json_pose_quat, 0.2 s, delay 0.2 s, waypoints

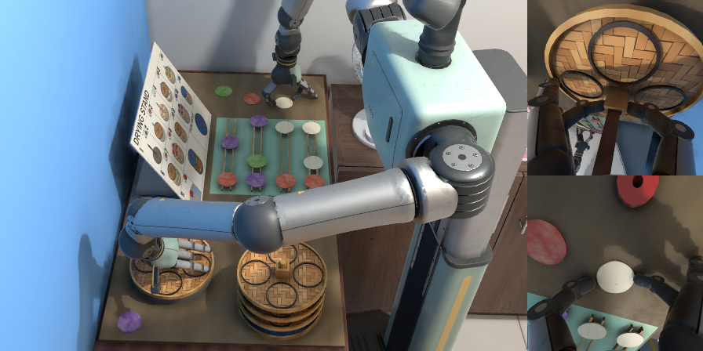R 196 -623 17, 1 0 -100, -96 -27 -1, 51, tips 0 -36 133, 23 100 131, 0 33 134, -23 100 131. L 581 -17 67, -27 -44 -86, 95 -29 -15, 26, tips 0 24 129, 23 -84 143, 0 -20 132, -23 -87 142. Camera 560 983 1332, -13 -69 -71, -99 16 2
{"right": {"position": [0.196, -0.623, 0.017], "rotation": [0.003, -0.795, 0.606, -0.004], "gripper": 0.051, "thumb": [0.000, -0.036, 0.133], "index": [0.023, 0.100, 0.131], "middle": [0.000, 0.033, 0.134], "ring": [-0.023, 0.100, 0.131]}, "left": {"position": [0.581, -0.017, 0.067], "rotation": [0.093, 0.762, 0.591, -0.249], "gripper": 0.026, "thumb": [0.000, 0.024, 0.129], "index": [0.023, -0.084, 0.143], "middle": [0.000, -0.020, 0.132], "ring": [-0.023, -0.087, 0.142]}}

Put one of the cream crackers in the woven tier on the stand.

{"right": {"position": [0.195, -0.623, 0.012], "rotation": [0.000, -0.795, 0.606, -0.001], "gripper": 0.043, "thumb": [0.000, -0.032, 0.133], "index": [0.023, 0.090, 0.139], "middle": [0.000, 0.028, 0.133], "ring": [-0.023, 0.090, 0.139]}, "left": {"position": [0.584, -0.018, 0.068], "rotation": [0.091, 0.758, 0.595, -0.252], "gripper": 0.032, "thumb": [0.000, 0.030, 0.130], "index": [0.023, -0.087, 0.142], "middle": [0.000, -0.021, 0.130], "ring": [-0.023, -0.089, 0.140]}}
